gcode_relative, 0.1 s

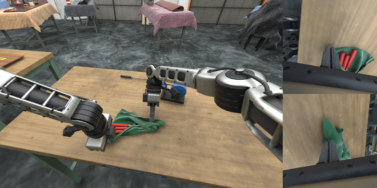R 446 -29 874, -53 2 -85, -85 4 53, 2. L 336 145 872, 17 -1 -98, 98 -4 17, 2. Base. Camera 123 4 1321, 73 3 -68, 5 -100 0

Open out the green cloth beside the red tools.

T1 G91 G1 X-0.2 Y-0.5 Z0.0 A0.0 B-1.0 C0.0 S0.0
T2 G91 G1 X0.0 Y0.0 Z0.0 A0.0 B0.0 C0.0 S15.7
